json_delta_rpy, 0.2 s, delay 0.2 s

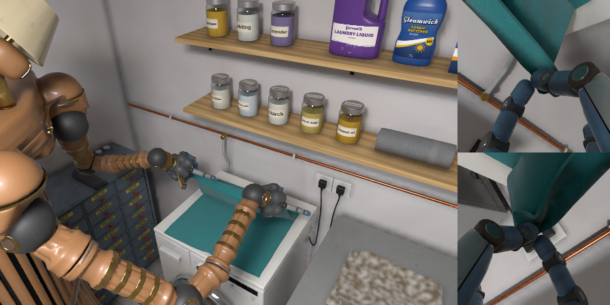R 818 144 1067, 52 52 -68, 46 50 73, 0, tips 0 -7 177, 116 0 177, -1 13 178, -124 0 174. L 494 454 1067, 52 51 -69, -47 -50 -73, 0, tips 0 9 175, 116 0 177, 3 -10 176, -115 0 177. Camera 445 -861 2014, 14 83 -55, 98 -19 -3

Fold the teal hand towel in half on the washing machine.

{"right": {"position": {"x": -17.9, "y": -19.7, "z": -25.9}, "rotation": {"roll": -5.6, "pitch": 5.5, "yaw": -0.2}}, "left": {"position": {"x": -19.7, "y": -21.2, "z": -25.5}, "rotation": {"roll": -5.5, "pitch": 5.9, "yaw": 0.0}}}
